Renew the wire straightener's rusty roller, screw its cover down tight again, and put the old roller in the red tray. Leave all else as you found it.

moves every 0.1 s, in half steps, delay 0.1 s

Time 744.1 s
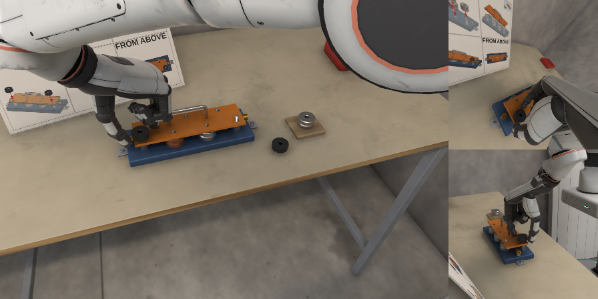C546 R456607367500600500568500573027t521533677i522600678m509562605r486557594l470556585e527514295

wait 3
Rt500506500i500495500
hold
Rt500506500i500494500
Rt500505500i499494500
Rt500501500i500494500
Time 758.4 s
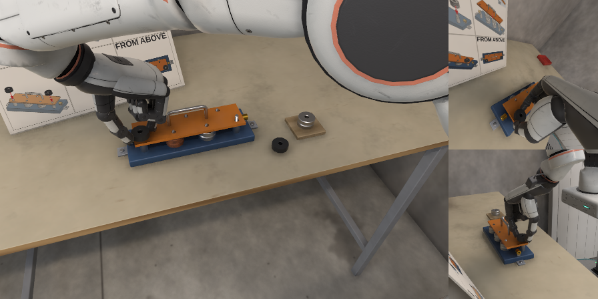C546 R456607367500600499571500570017t522540676i521591678m509564589r486560580l469559572e525517296

R504494499500470502500
R504492499500470500500
R504494499500470500500
R504494499500470502500
R504492499500470502500t499509498r499501499
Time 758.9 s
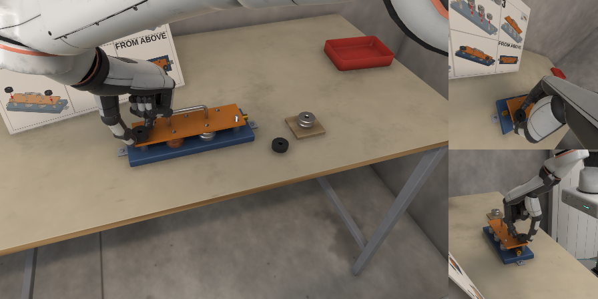C546 R456607367500600500548500588017t523540676i521592678m509564589r486560580l469559572e531508293

R502492500502470501500
R502494500502470501500
R504494499500470502500
R504492499500470500500
R504492499500468500500
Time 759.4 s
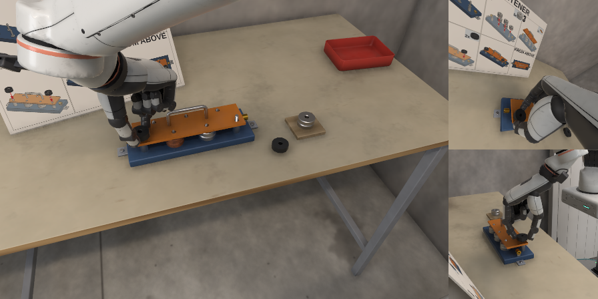C546 R457607367500600500524500597017t522540676i521592678m509564589r485561579l469560572e538501290

R502494500500476502500
R504492499500490502500
hold
hold
R502498500500500500500t498507498i501492498
Rt499502499i500497499
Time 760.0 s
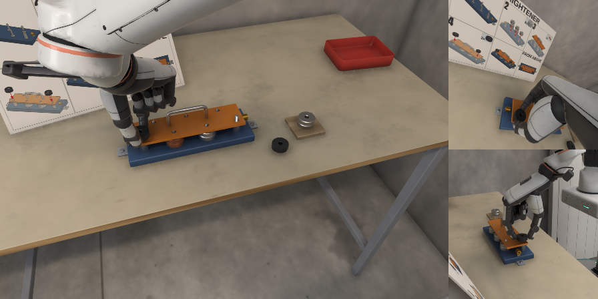C546 R457607367500600500507500600016t522540676i521592678m509564589r485561579l469560572e542498289

R504496499t500499500i500501500
Rt501499500i500501500
Rt500498500i500502500
Rt500497500i500502500
Rt500496500i500504500
Rt500498500m500500503r500499502l500499502
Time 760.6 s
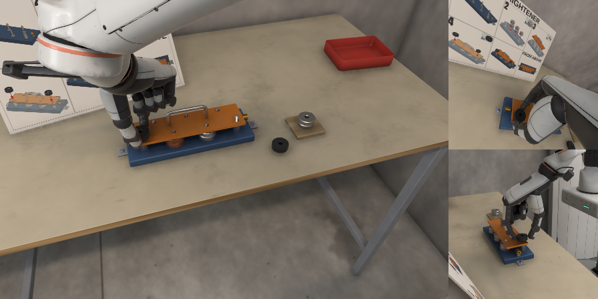C546 R457607367500600500507500600021t522538676i521595678m509564589r485561579l469560572e542498290

Rm500498509r500497509l501497507
Rt499500500m500497511r500499507l501498505
Rm500499505r500499504l501498507
Rm500500503r500500503l501499506
Rm500500503l501498504
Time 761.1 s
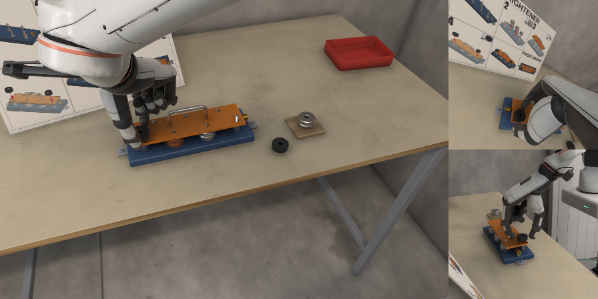C546 R457607367500600500507500600024t522535676i521599678m509561599r485559587l469557579e542498290

Rm500500503r500500503l501500502
Rm500500503r500500503l501500502
R502498500500502500500m500500503r500500503
R502498500500514500500m499500503
R501498498500528500500r500499502
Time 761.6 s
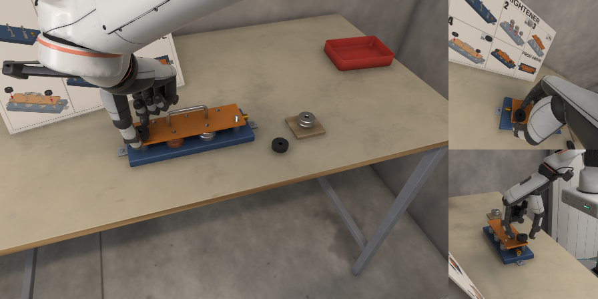C546 R457607367500600500508500600024t521535676i521599678m509561603r486558592l470555585e542498290

R501498498500534500500
R502496500500534500500m500501501
R502498500500534500500
R502498500500532500500
R500498498500532500500
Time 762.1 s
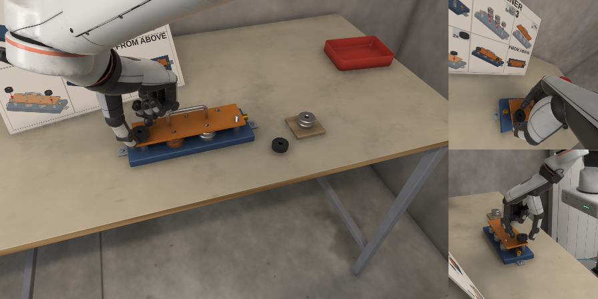C546 R457607367500600500537500593024t521535676i521599678m509562605r486557594l470555585e535504291

R501498498500532498500
R502500500500532498500
R502498501500532500500
R502498500500530500500
R502498500500530500500
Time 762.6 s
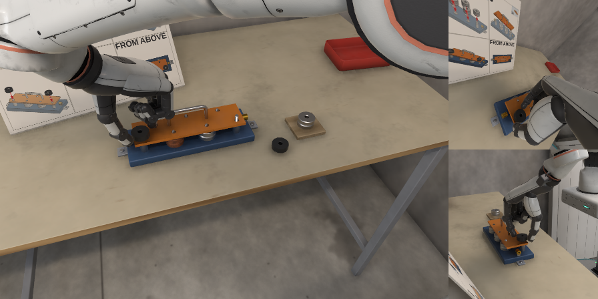C546 R456607367500600500561500579024t521535676i521599678m509562605r486557594l470555585e528512294

R502500500500530498500
R504500501500528498500
R504500501500518500500
hold
hold
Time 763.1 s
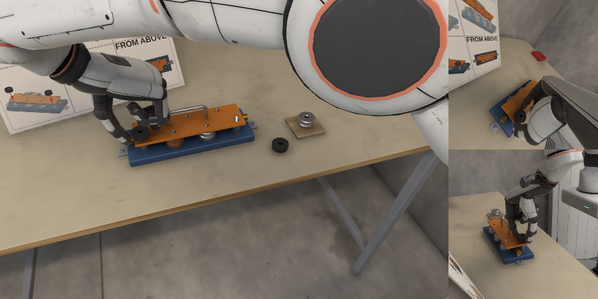C546 R456607368500600501581500559024t521535676i521599678m509562605r486557594l470555585e523520298

hold
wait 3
Rt500504500i500494499
hold
Rt500504500i500495500
Rt500499500i500497500
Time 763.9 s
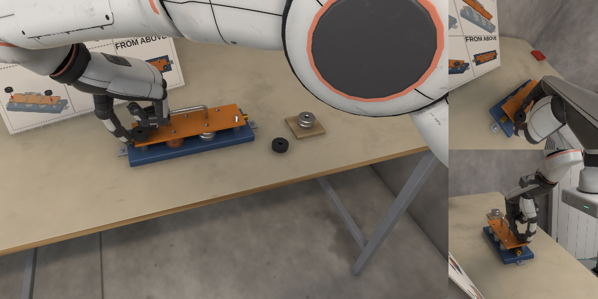C546 R456607368500600500581500559019t521538677i522594678m509562605r486557594l470555585e523520298

Ri500496500
Ri500495500
Rt500501500i500499500
Rt500505499i500497499m500500499r500500499l500500498
R501498498t500506499i500496498m500499495r500500496l501500496
Rt500504499i500497499
Rt500505499i500496499m500500495r500500496l501501496
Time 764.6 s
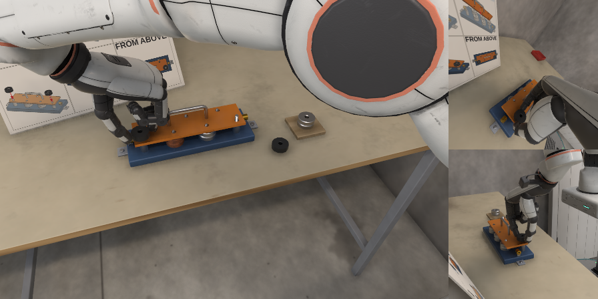C546 R456607368500600500581500559017t521538676i522592678m509561602r486557591l470556582e523520298

Rm500500495r500500496l501501496
Rr500501496
Rm500500496r500501497l500501497
Ri500495499m500501497r500501497
Rt501505499m500501497r500501498l500501498
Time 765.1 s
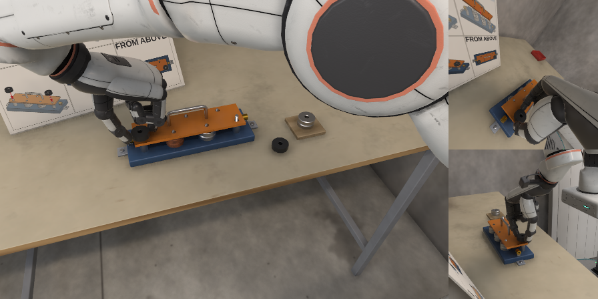C546 R456607368500600500581500559017t521538676i522592678m509562595r486558585l470557577e523520298

Rm500501498r500502498
Ri501494499l500501499
Rt500506499m500501499r499502498l500501499
R503496497500490500500m500500499l500501499
R503496497500478500500m500500498r499501498l500500499
R504496499500470500500t501507499i501493498m500500498l501500499
